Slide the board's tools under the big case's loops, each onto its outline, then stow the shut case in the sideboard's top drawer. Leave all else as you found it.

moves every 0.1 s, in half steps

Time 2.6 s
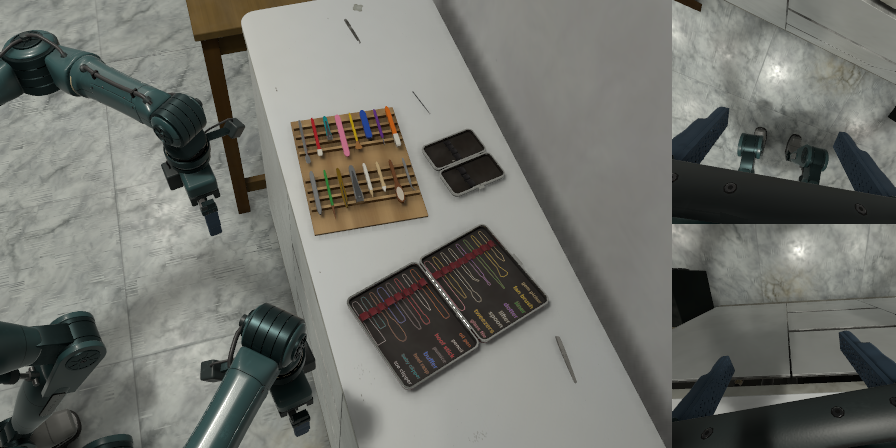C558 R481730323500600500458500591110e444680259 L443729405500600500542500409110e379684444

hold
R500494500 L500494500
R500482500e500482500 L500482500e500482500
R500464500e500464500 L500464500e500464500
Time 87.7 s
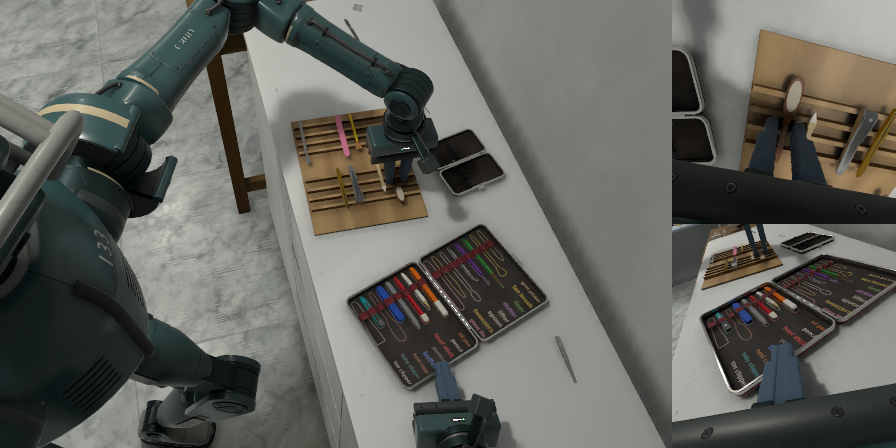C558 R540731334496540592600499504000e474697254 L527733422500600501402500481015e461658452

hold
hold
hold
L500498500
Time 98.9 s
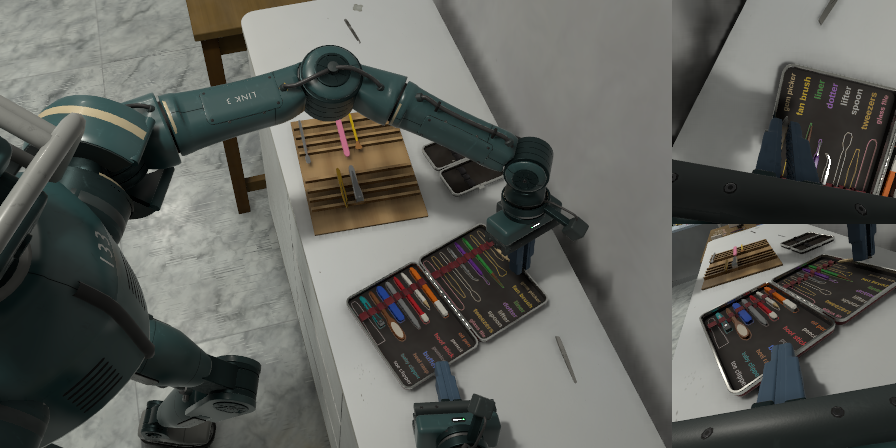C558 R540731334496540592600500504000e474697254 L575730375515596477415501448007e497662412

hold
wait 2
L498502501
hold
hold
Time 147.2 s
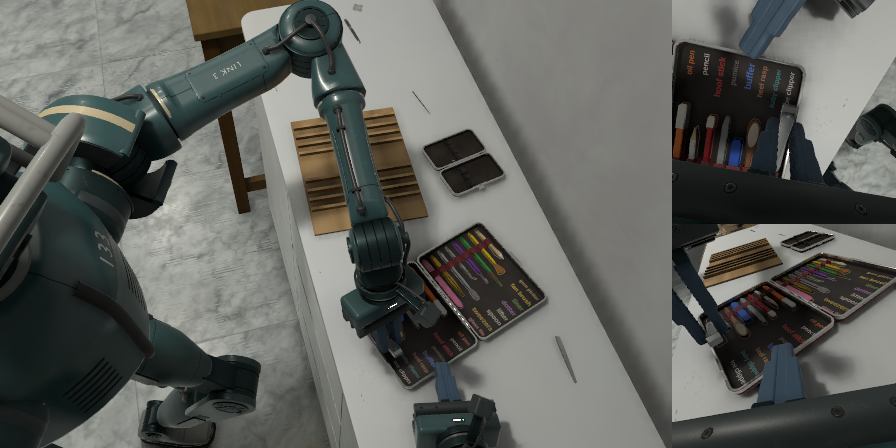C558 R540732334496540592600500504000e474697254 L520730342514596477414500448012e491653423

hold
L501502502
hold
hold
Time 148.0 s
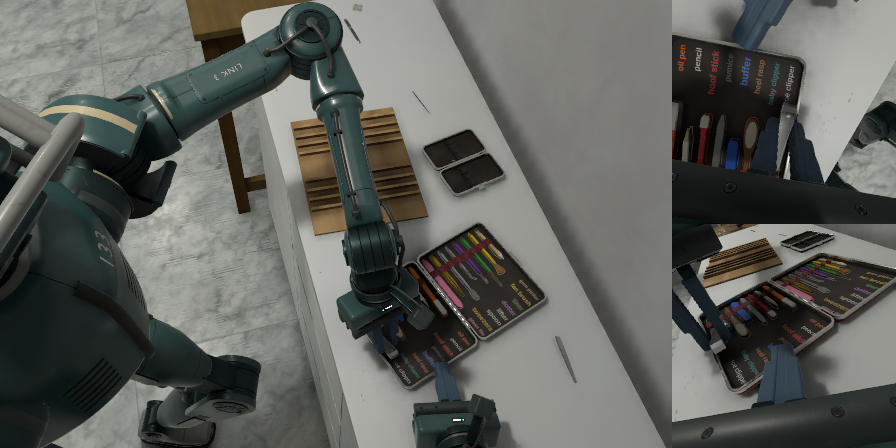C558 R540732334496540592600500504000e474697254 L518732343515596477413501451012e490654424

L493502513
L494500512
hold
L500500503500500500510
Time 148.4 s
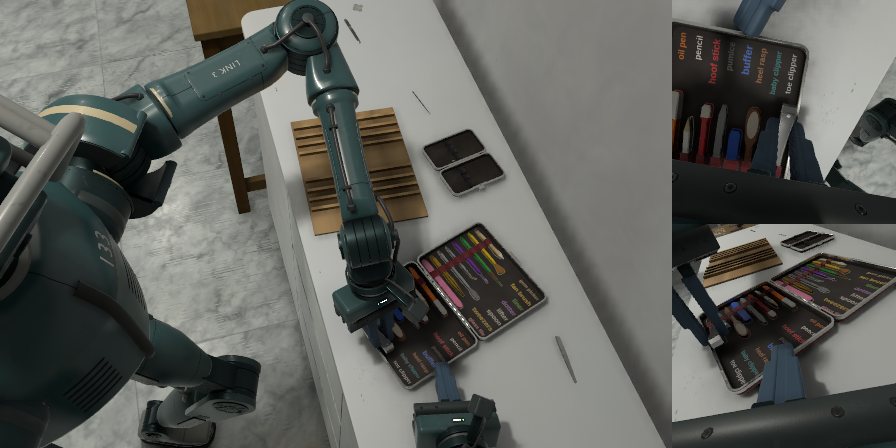C558 R540732334496540592600500504000e474697254 L517732345515596477413501451012e489654426

L500500500500500500506
Le500492500
hold
hold
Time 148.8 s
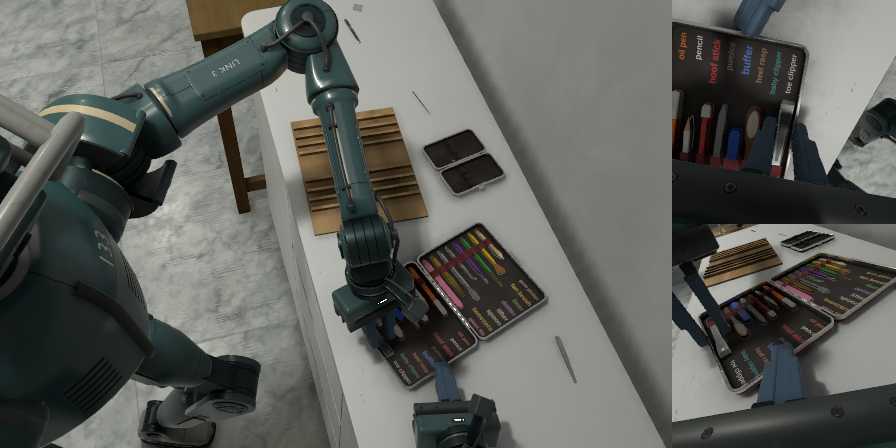C558 R540732334496540592600500504000e474697254 L517732345515596476413501451018e489653426

hold
L510502487503498503482
L521502472507496505500
L527502463508496506500
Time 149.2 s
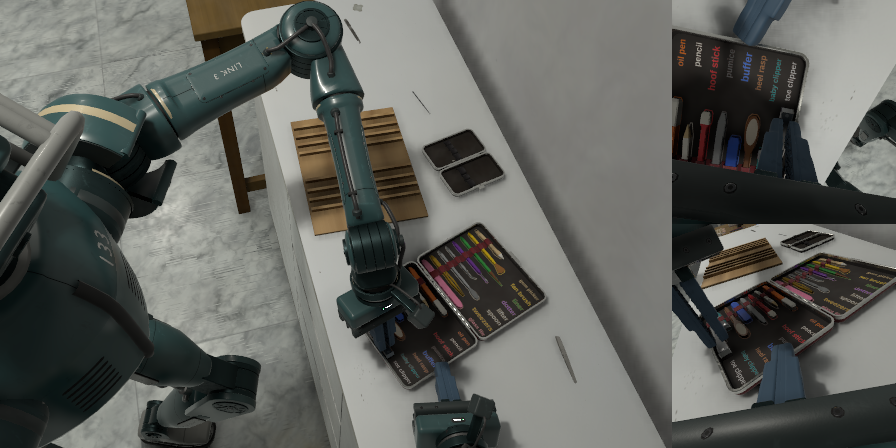C558 R540732334496540592600500504000e474697254 L519732342513597479414501449001e491653422

L526500466507496505500
L520500474505498503500
L513502481504498502500
L508512491
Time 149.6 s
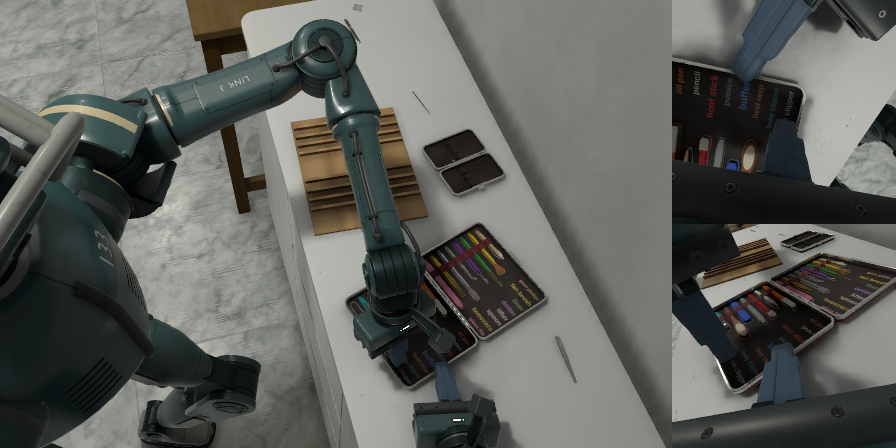C558 R540732334496540592600500504000e474697254 L523733337511598483415500448000e496653414

L505522496
L500518503
L496508508
L493502516
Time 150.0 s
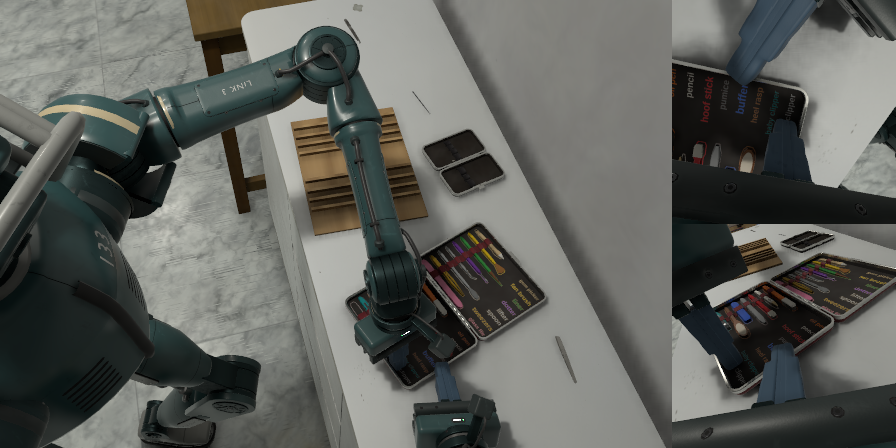C558 R540732334496540592600500504000e474697254 L523736337511598483415500447000e496655414

L489500524
L487500526
L487500526
L491502520e491496518
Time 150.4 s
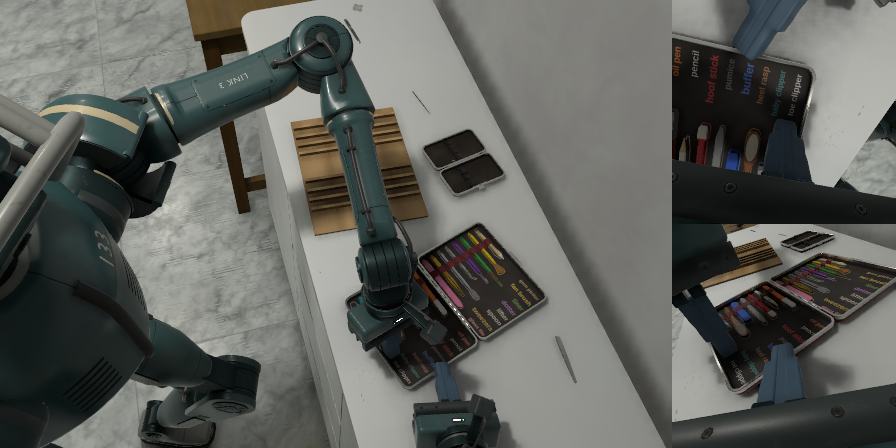C558 R540732334496540592600500504000e474697254 L521736342511598483415501447000e494655419

L494502515e493494513
Le497494505
L500500503
hold
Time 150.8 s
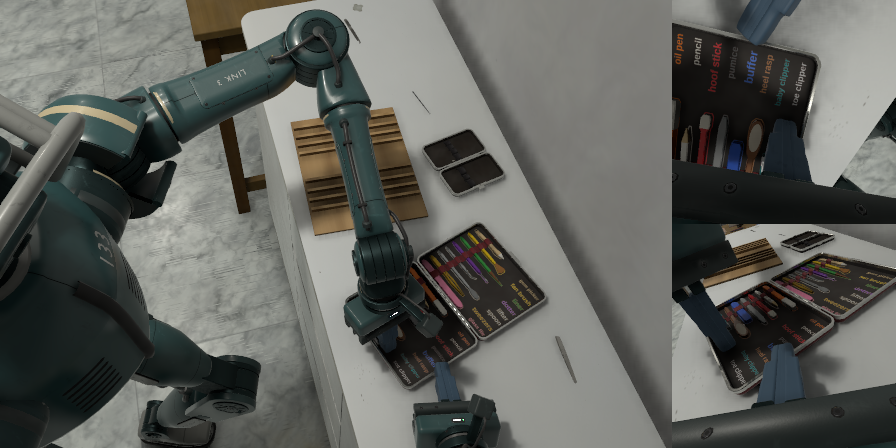C558 R540732334496540592600500504000e474697254 L520736344511598483415501447000e493654420

hold
R500502500 L502482499
R500492500 L508464501497500500518
R499476498 L536460512492500496500
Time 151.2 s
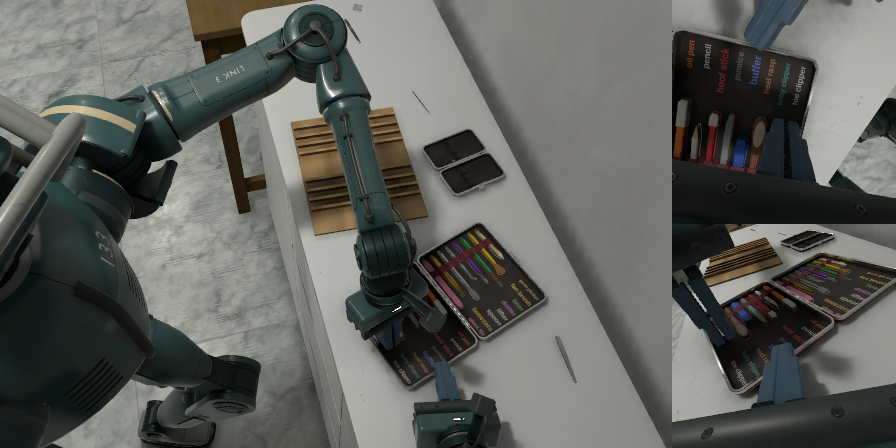C558 R540731334496541591600500504000e474697253 L521731344511598482415500448007e492653421

R499462498 L567468525487500493500
R505454493 L590480535481500490500
R510450487 L599492536480500488500e484516528
R514452479 L598498539481500487500
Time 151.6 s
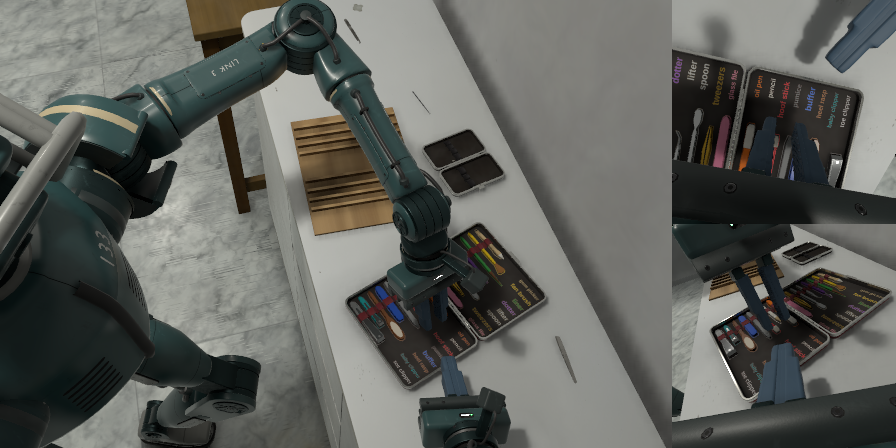C558 R541721332496541591600500504000e475693250 L540727351518593470415500448018e488655427

R517456471 L601494539481500487500
R519458466 L600494540479500486500
R519458466 L598494539479500486500
R518460468 L598496539480500488500
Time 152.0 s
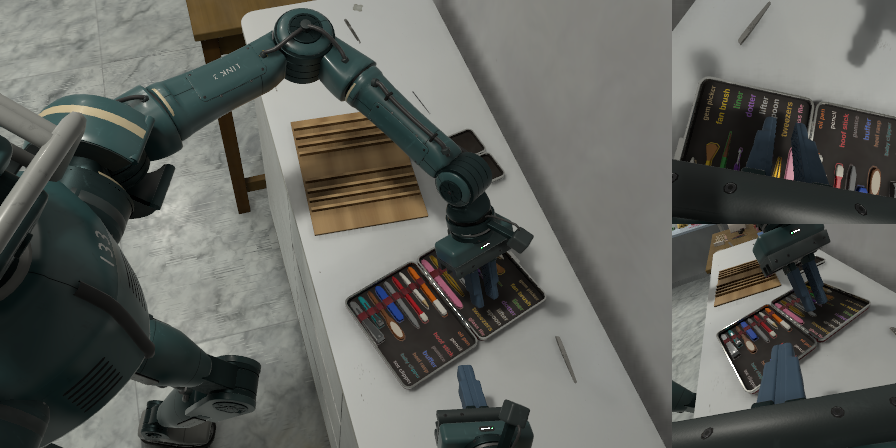C558 R545712325496541591600500504000e477688248 L560726359527586456415500448018e487661429

R519460469 L598494539481500487500
R517466473 L598494539481500487500e519536472
R514472479e507478502 L590496535481500487500e519532464
R509482485 L564508525487500490500
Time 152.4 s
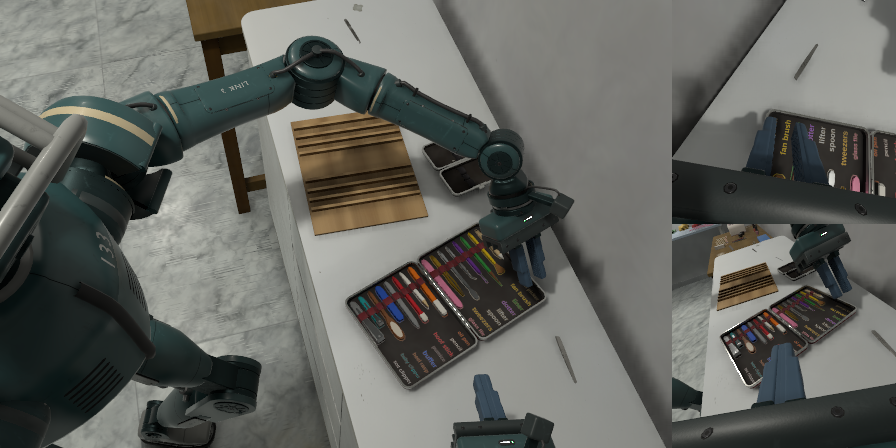C558 R548705320496541591600500504000e478683248 L580725367533577445415500448018e491669424

R505486491 L535518515493500495500
R502496496 L514518504497500497500
L506506501
hold
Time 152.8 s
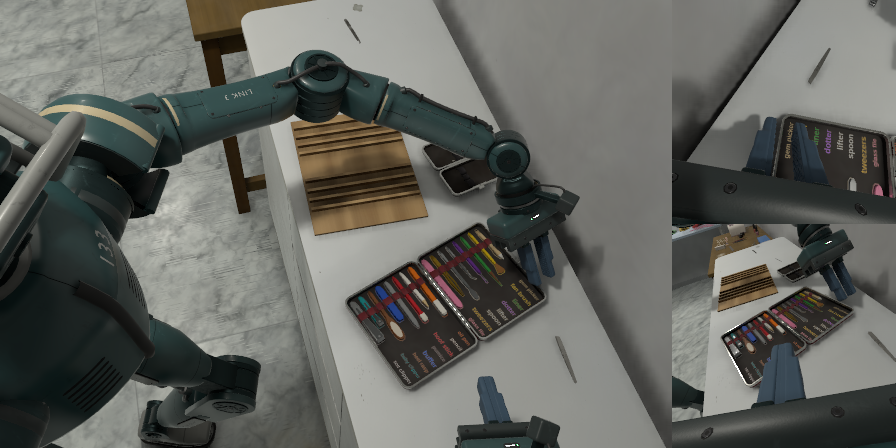C558 R549704319496541591600500504000e479681248 L583728368535575443415500448018e492672420

R500500500
hold
hold
L500498500
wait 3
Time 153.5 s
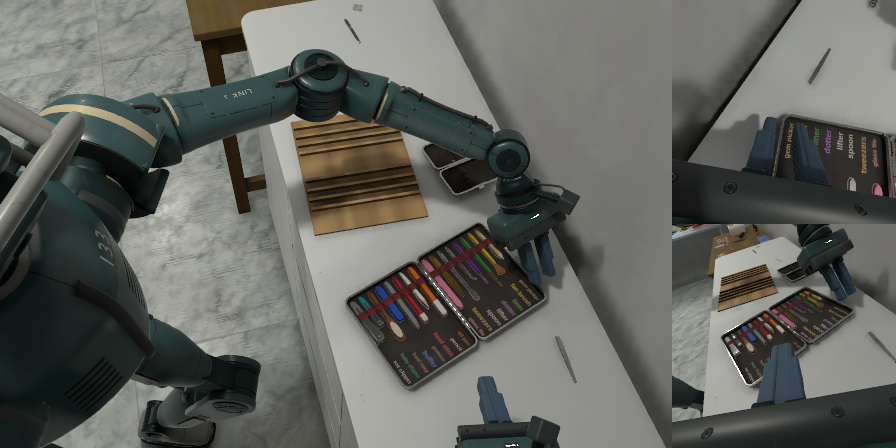C558 R549704319496541591600500504000e479681248 L583727368535575443415500448018e492672421

L497512500501500502497
L496522501501498502496
L497526500
L500520500
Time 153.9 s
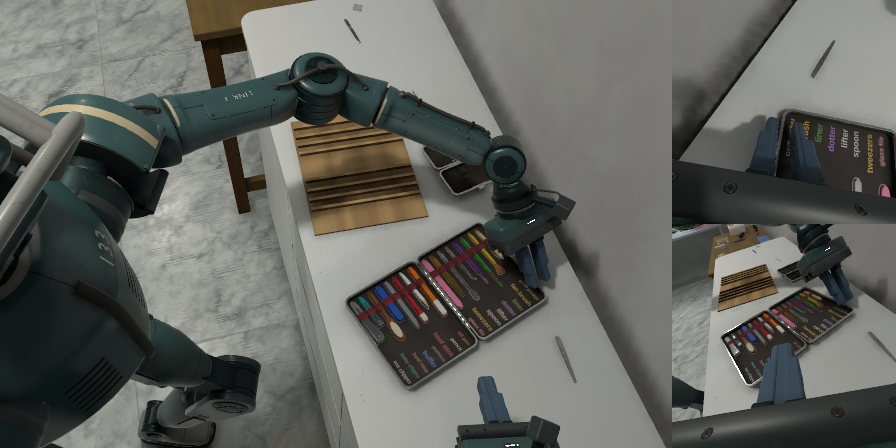C558 R549704319496541591600500504000e479681248 L582731368535575444415500447014e492674420

L499516498
L500516500
hold
hold
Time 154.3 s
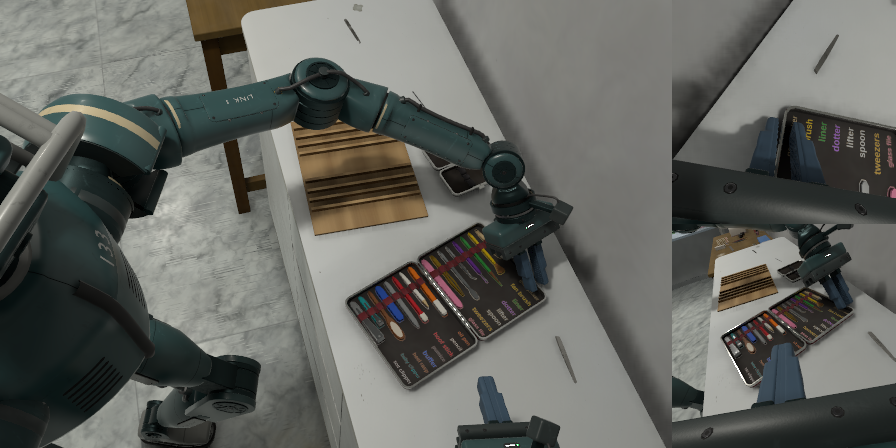C558 R549704319496541591600500504000e479681248 L582734368535575444415500447014e492675420

hold
L500500500500500500486
hold
hold
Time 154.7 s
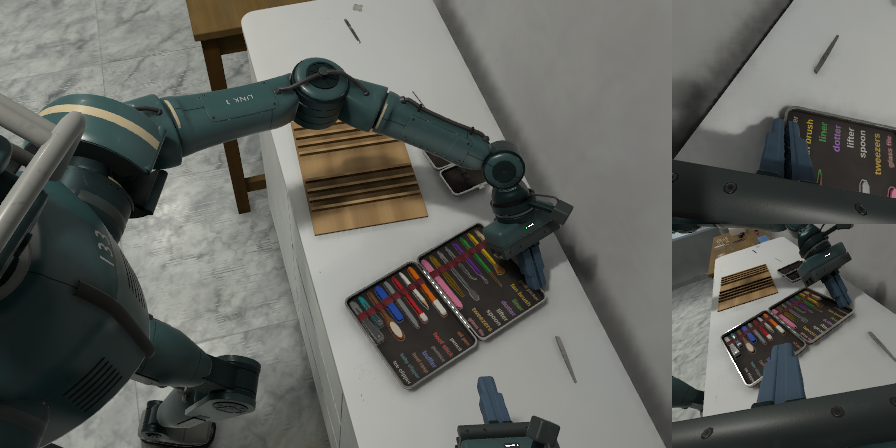C558 R549704319496541591600500504000e479681248 L582734368535575444415500447003e492675420

hold
L500496500503500497500
L500488500505500491500
L497476500510500484500
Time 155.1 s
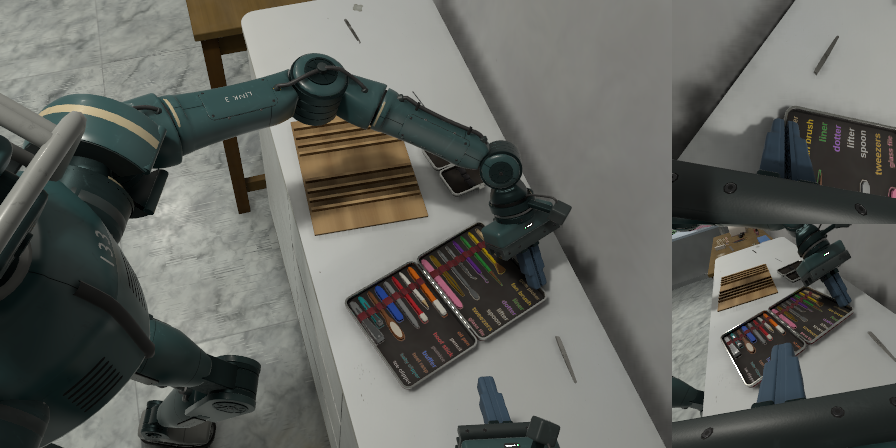C558 R549704319496541591600500504000e479681248 L582733368538575446415505447002e492674421

L497464500514500476500
L495456497517502471500
L493452495520502468500e484448531
L489452493520500468500
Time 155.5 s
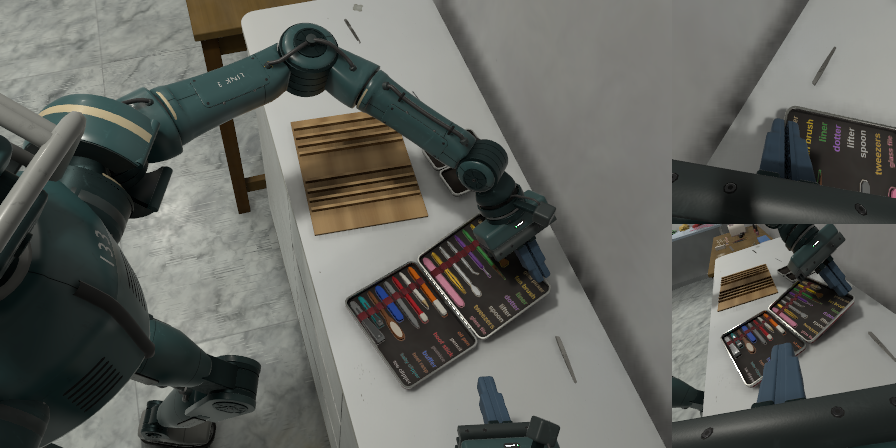C558 R549704319496541591600500504000e479681248 L581724368554572456419530450002e489666428

L485454491520500468500
L481456490520502468500
L480458488520502468500
L477460488519500466500
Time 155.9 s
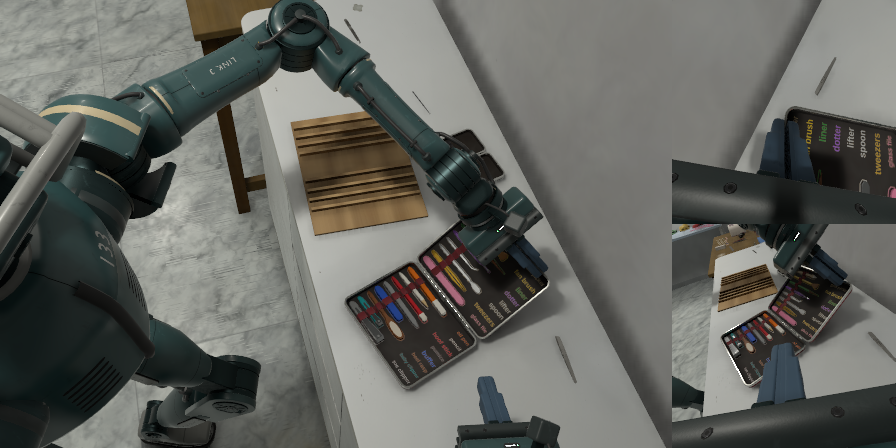C558 R549704319496541591600500504000e479681248 L577714365570563466429555457002e485658432

L476460486519500466500
L475462485519500466500
L473464483521500465500
L471466480521500465500
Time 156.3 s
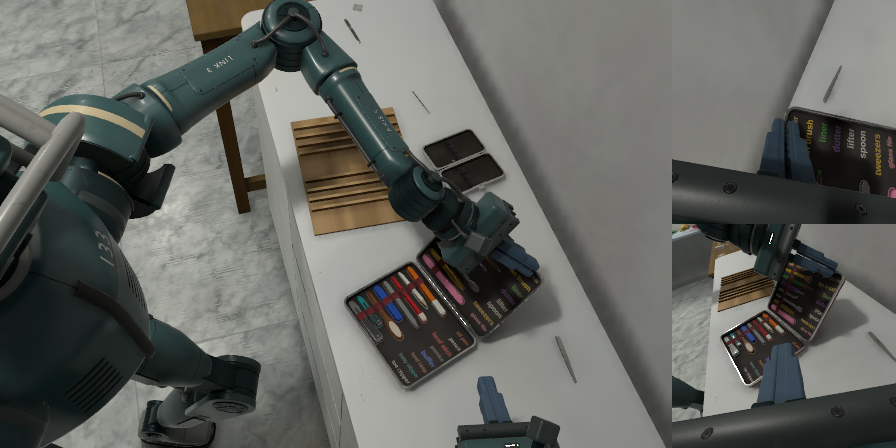C558 R549704319496541591600500504000e479681248 L572708362582551474443574465002e483661435

L469470481520500468500
L468472480520500468500
L465474479522500467500
L463478476521502465500
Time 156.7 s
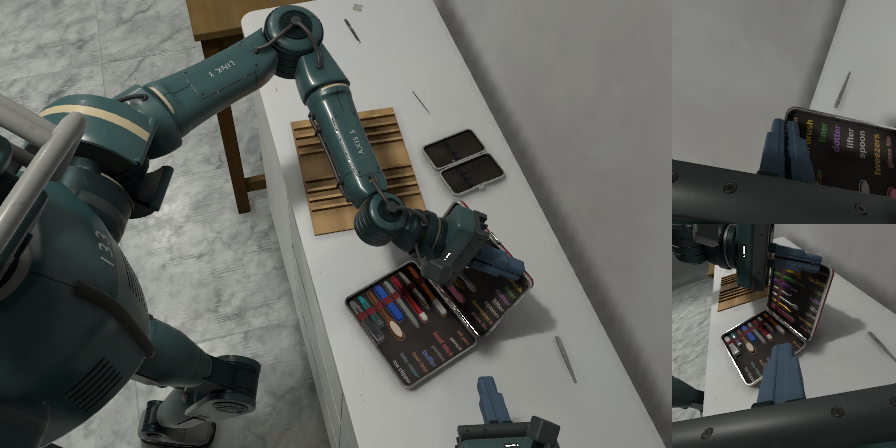C558 R549704319496541591600500504000e479681248 L565701357593530481466592479002e483664435

L463480476519502466500
L461484475519502466500e511514486
L460488476521500465500e515516480
L460492476522500467500e517518476
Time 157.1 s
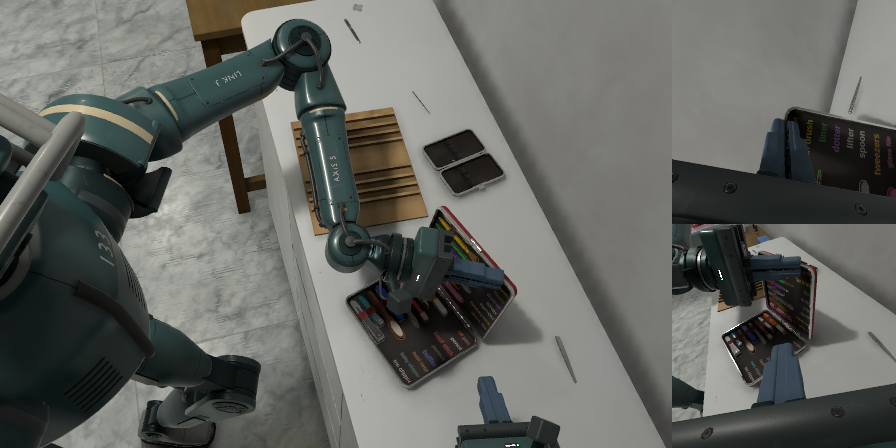C558 R549704319496541591600500504000e479681248 L556698352598509483490599494002e485668432

L460494476520500468500e517520473
L459498474520500468500
L459500474521500465500
L460504476521500465500
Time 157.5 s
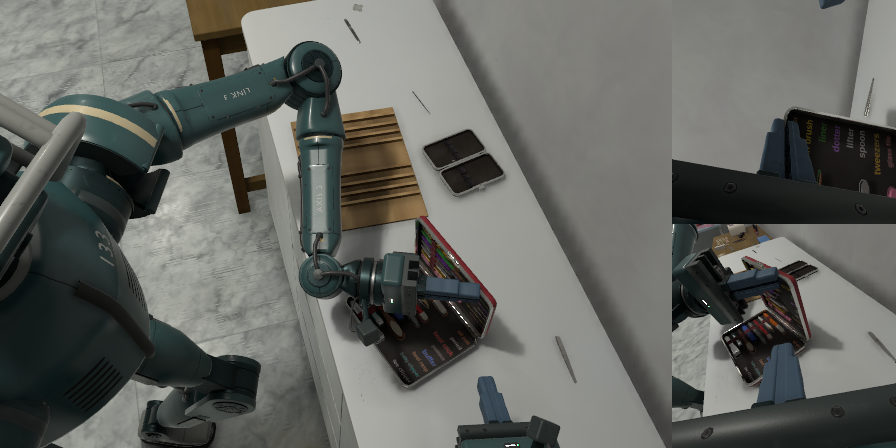C558 R549704319496541591600500504000e479681248 L548698347598488483514599509002e489673426

L461508475519500466500
L461512475520500468500
L461514475520500468500
L465514479513502481512
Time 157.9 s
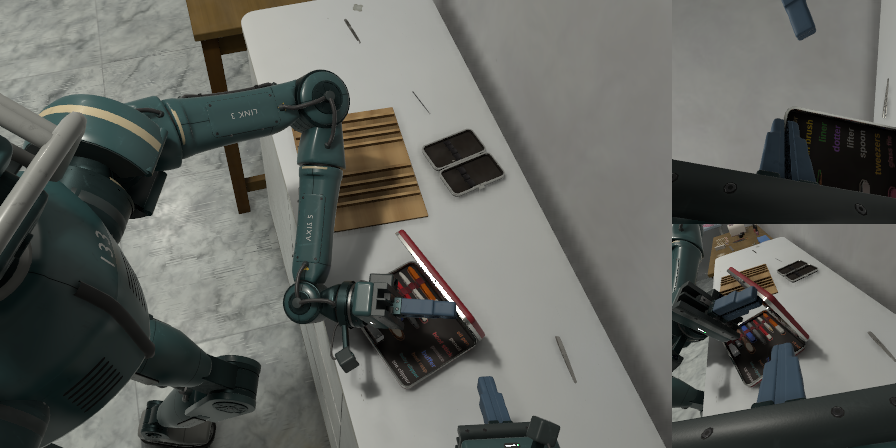C558 R549704319496541591600500504000e479681248 L540701342593469480535591522002e492680419

L473512486499506506500
L474510487489510524523
L472512484485512533500
L469516481485512533519
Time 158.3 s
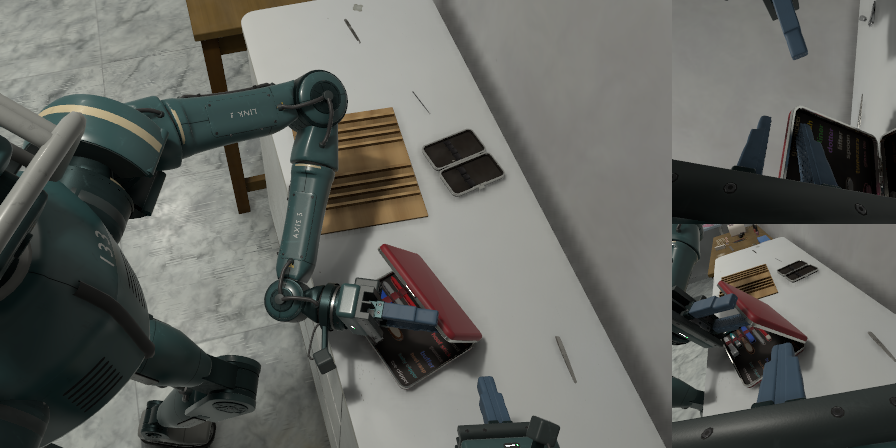C558 R549704319496541591600500504000e479681248 L534703338595483475521597513032e491681420

L468522480484512531500
L471526483482512532519
L475528485482512532500
L477530488481514531519
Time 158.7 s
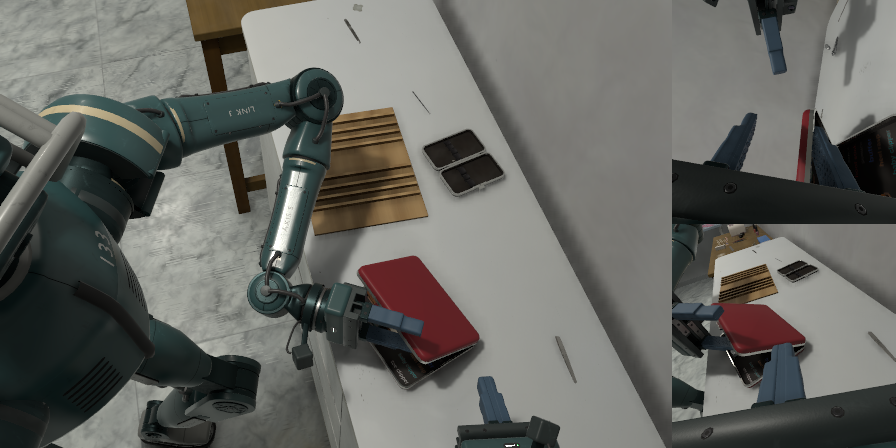C558 R549704319496541591600500504000e479681248 L528709335595501467499600500060e489682422

L482530491481514528500
L491528495481512528519
L496526498480512529500e486488527
L503522503480512529519e484480531
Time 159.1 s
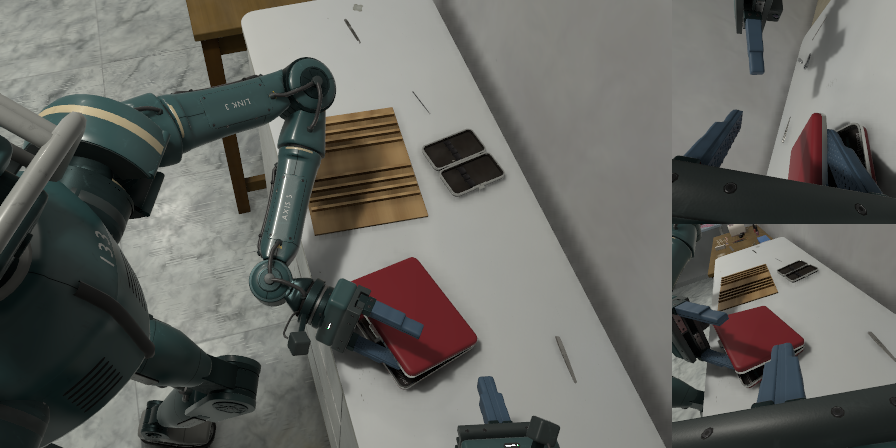C558 R549704319496541591600500504000e479681248 L526714334590513459480597488084e487681427

L508516506479512528500
L512512508479512528511
L513510510476512527500
L507506505481508521500
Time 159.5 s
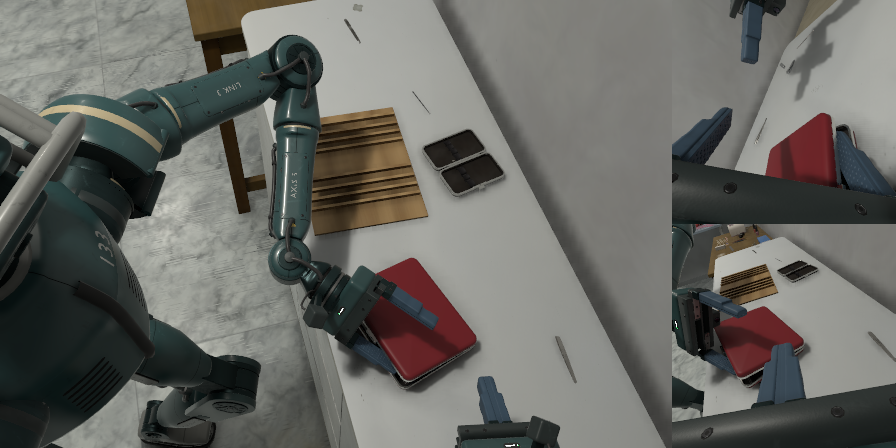C558 R549704319496541591600500504000e479681248 L528717336582524447458587474104e482677434

L492506496490504510500
L479506486
L475508485
L475506485
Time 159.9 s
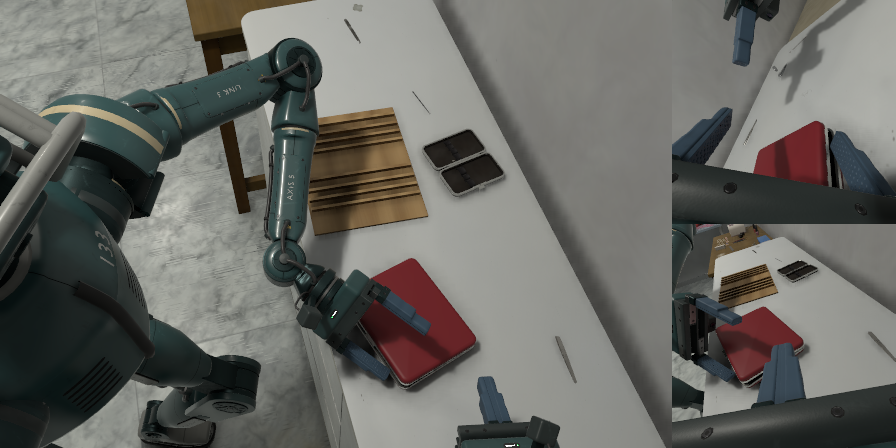C558 R549704319496541591600500504000e479681248 L524719333581525446455585472104e481679434

L475502485
L470494486e511502486
L464486488
L464480491
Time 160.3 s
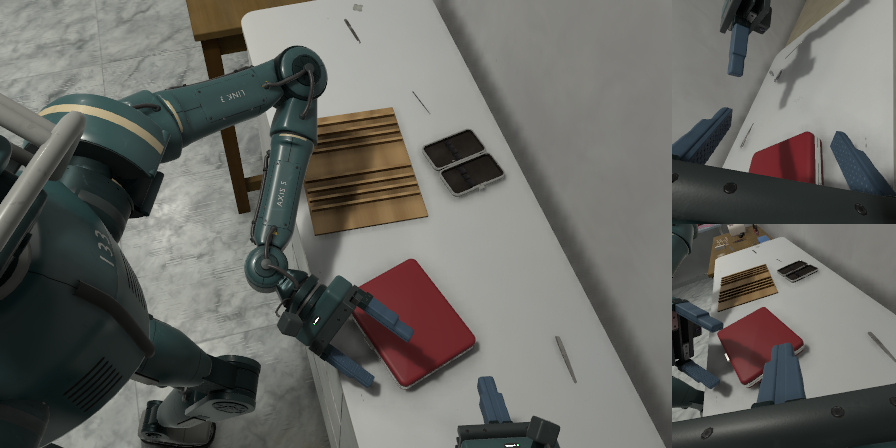C558 R549704319496541591600500504000e479681248 L518717330581525446455585472104e483680432

L465476492
L477478493
L490488498
hold
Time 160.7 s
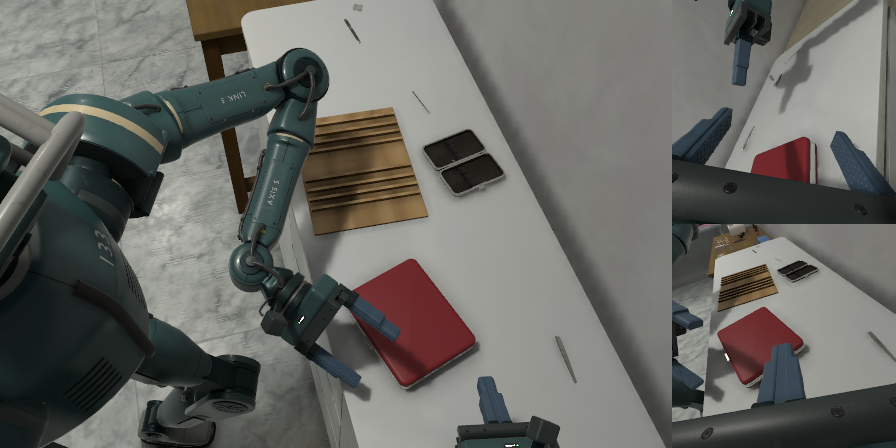C558 R549704319496541591600500504000e479681248 L514713329581525446455585472104e484680431

hold
hold
B498499503
B495495511
B492490523
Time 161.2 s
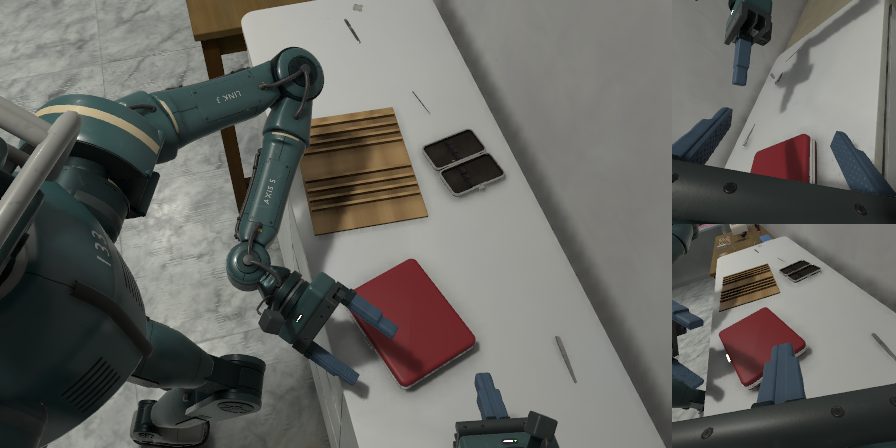C558 R547704321494541591600500506000e479681249 L512713331582525448456585471104e482680431

B488485536
B483480547
B479475557
B477471565
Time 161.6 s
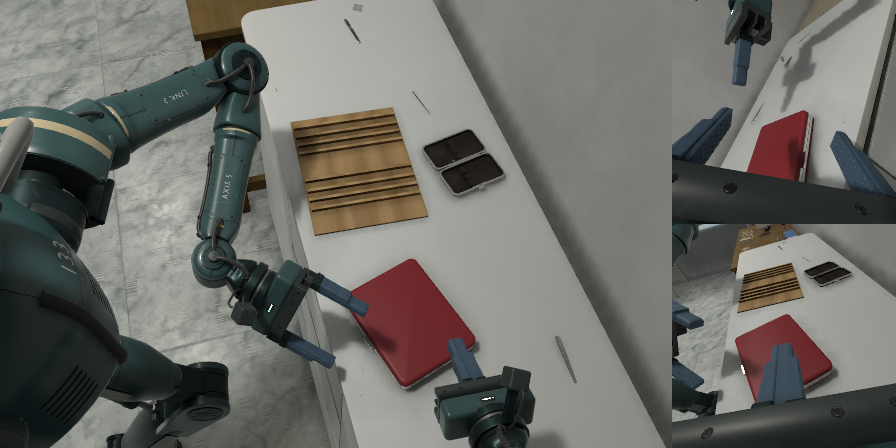C558 R540704332483541590598500518000e481681252 L504713338587525458460585466104e460680433

L499500498 B476468571
B474465577
B473464579
B472464580
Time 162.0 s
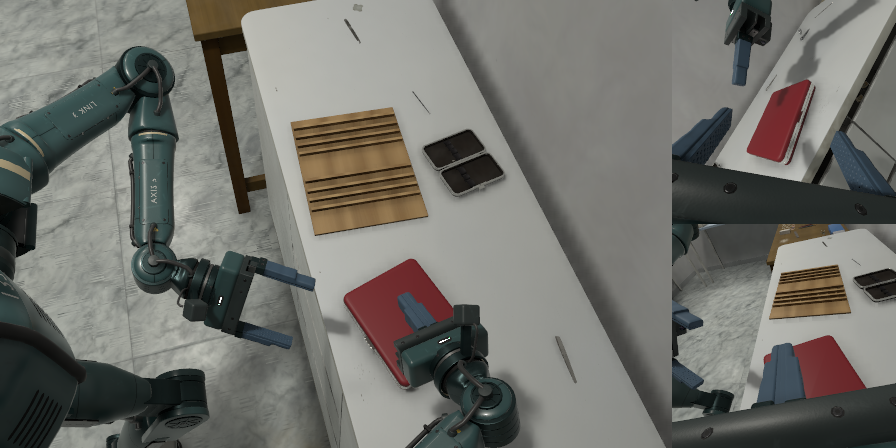C558 R521704351462541583591500542000e483681258 L485713347595525481469585457104e424680430

B473465579
B474467576
B476469571
B478472564
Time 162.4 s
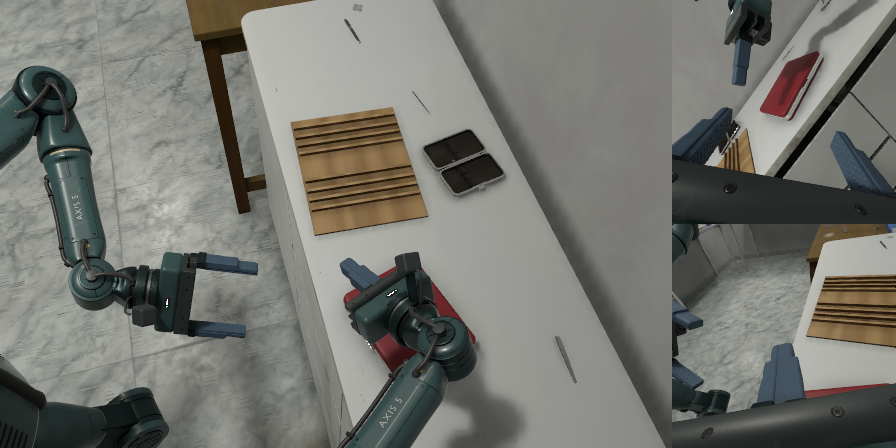C558 R501704363445541573580500561000e484681265 L467713352597525502479585452104e388680420

B481476554
B485480544
B488485534
B493491521
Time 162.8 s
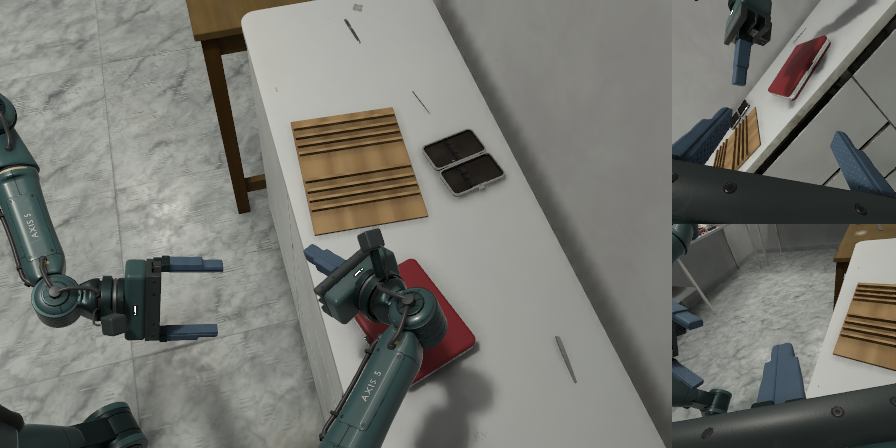C558 R490704368437541566572500569000e484681269 L457713353596525513485585450104e368680409

B497497509
hold
hold
hold
L500500500
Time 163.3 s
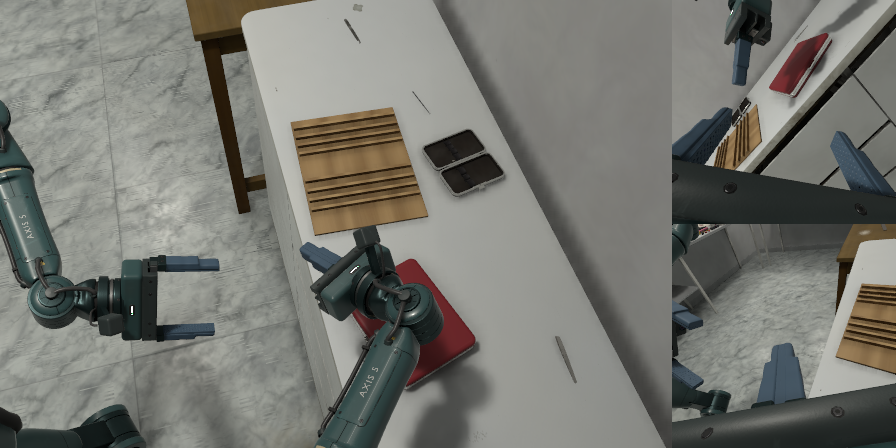C558 R489704369436541565571500570000e484681269 L456713353596525514486585450104e366680408

hold
hold
L504510517504500505460
L509522539508502509460
L513534564511504514460
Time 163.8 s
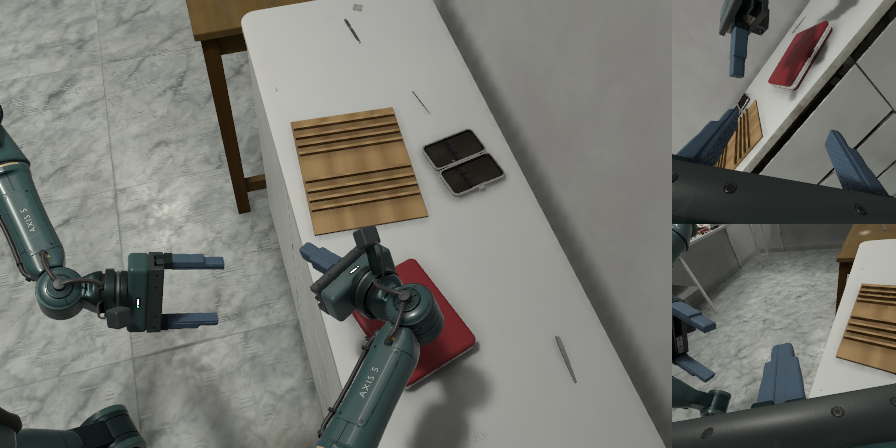C558 R489704369436541565571500570000e484681269 L457716358595528514481586453087e364679409

L517544581514504517465
L518550591515504521500
L518550591516504523500e484466505
L519548593516504523500
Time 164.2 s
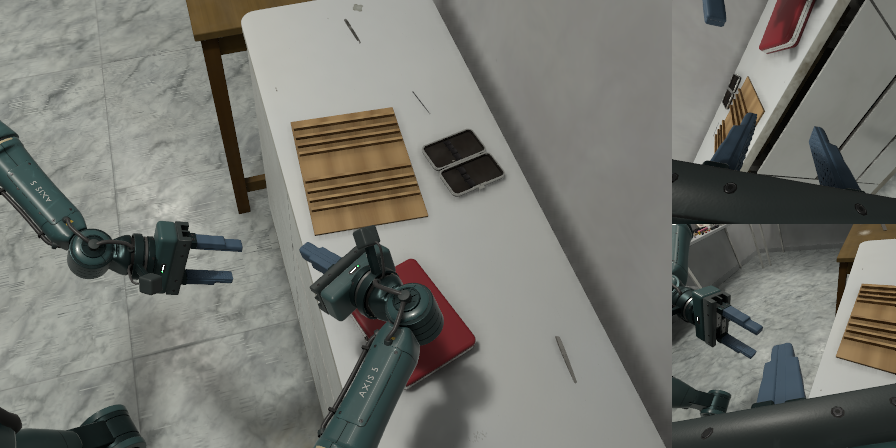C558 R489704369436541565571500570000e484681269 L461727377590541515467587463056e357673410

L520548592516504520500
L518550591515504521500
L519550593516504523500
L519548593518504522500
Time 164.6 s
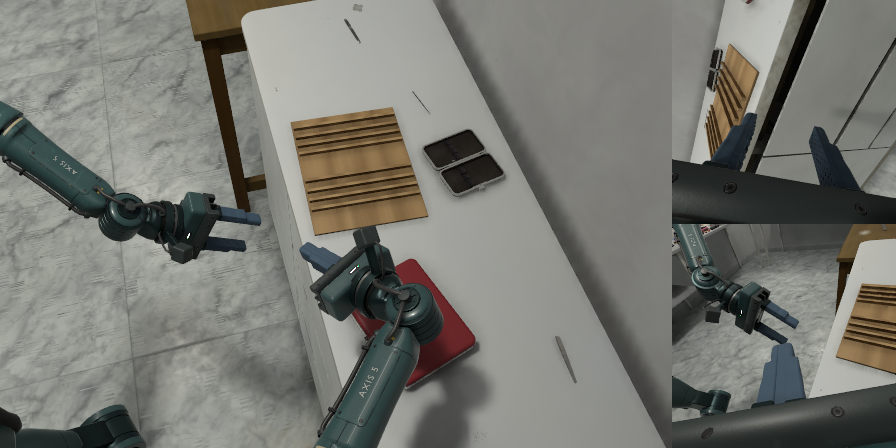C558 R489704369436541565571500570000e484681269 L465737397583552518452584475056e359668411

L519548590516504520500e539482497
L520546579514502517500e545486495
L525542565511502514500
L526536538506502511500
